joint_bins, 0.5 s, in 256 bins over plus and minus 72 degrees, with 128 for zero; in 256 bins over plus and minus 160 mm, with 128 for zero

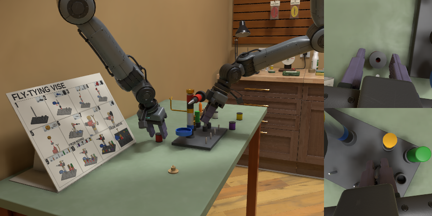R joints 7 23 -60 90 -32 -38 13, 272 32 64, 9 49 -87, 98 -18 0, 11. L joints 17 57 -88 97 1 -20 45, 266 232 33, 32 -34 -88, -73 -68 0, 44. Torso joints 706. Base. Camera -839 594 424, 92 -32 -24, -33 -94 -3

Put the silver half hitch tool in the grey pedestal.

128 128 128 128 128 127 128 81 128 128 128 128 128 128 128 118 128 128 128 128
